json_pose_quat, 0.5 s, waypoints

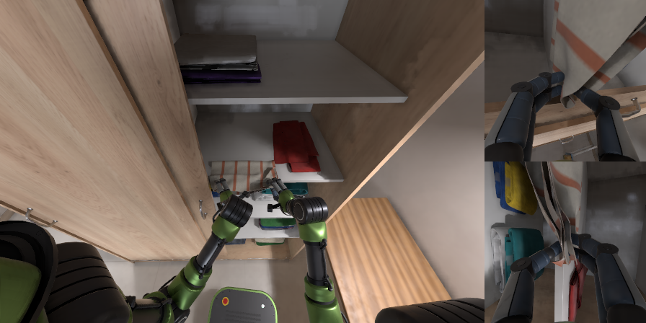R 521 -73 1242, 83 47 -29, 25 14 96, 2, tips 0 -10 143, 12 9 146, -12 9 146. L 496 140 1242, 83 47 -30, -26 -15 -96, 1, tips 0 9 143, 12 -9 145, -12 -9 145. Base. Head 6 49. Camera 109 8 1847, 66 7 -75, 10 -99 0
{"right": {"position": [0.521, -0.073, 1.242], "rotation": [0.301, 0.406, 0.693, 0.515], "gripper": 0.002, "thumb": [0.000, -0.010, 0.143], "index": [0.012, 0.009, 0.146], "middle": [-0.012, 0.009, 0.146]}, "left": {"position": [0.496, 0.140, 1.242], "rotation": [0.511, -0.696, 0.405, -0.301], "gripper": 0.001, "thumb": [0.000, 0.009, 0.143], "index": [0.012, -0.009, 0.145], "middle": [-0.012, -0.009, 0.145]}, "base": [0.000, 0.000, 0.000], "head": [0.101, 0.851]}

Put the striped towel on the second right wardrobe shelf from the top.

{"right": {"position": [0.512, -0.075, 1.242], "gripper": 0.000, "thumb": [0.000, -0.001, 0.140], "index": [0.012, 0.001, 0.142], "middle": [-0.012, 0.001, 0.142]}, "left": {"position": [0.489, 0.140, 1.241], "rotation": [0.514, -0.694, 0.405, -0.301], "gripper": 0.000, "thumb": [0.000, 0.003, 0.140], "index": [0.012, -0.004, 0.143], "middle": [-0.012, -0.003, 0.143]}, "base": [0.000, 0.000, 0.001]}
